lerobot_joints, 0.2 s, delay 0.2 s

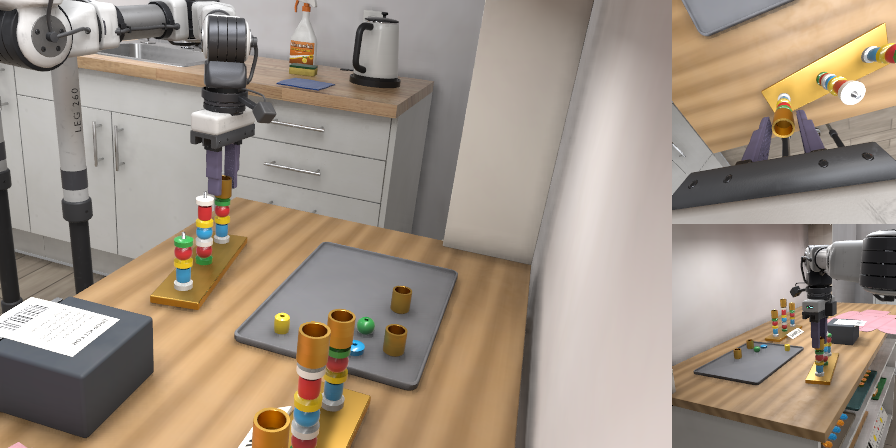R joints -94 93 87 139 86 89 127, 529 128 116, 0 0 -100, 13 -99 0, 35. Torso joints 639. Base. Camera 1141 -587 436, -45 81 -37, 85 52 9
{"j1.pos": -93.5, "j2.pos": 93.5, "j3.pos": 87.3, "j4.pos": 139.3, "j5.pos": 85.8, "j6.pos": 89.2, "j7.pos": 126.7, "grip.pos": 32, "t1.pos": 638.8, "forward.pos": 0.0, "left.pos": 0.0, "turn_left.pos": 0.0}

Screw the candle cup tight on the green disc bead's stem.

{"j1.pos": -93.7, "j2.pos": 94.8, "j3.pos": 88.2, "j4.pos": 139.5, "j5.pos": 85.8, "j6.pos": 87.5, "j7.pos": 75.2, "grip.pos": 32, "t1.pos": 640.9, "forward.pos": -0.3, "left.pos": 0.1, "turn_left.pos": 0.0}
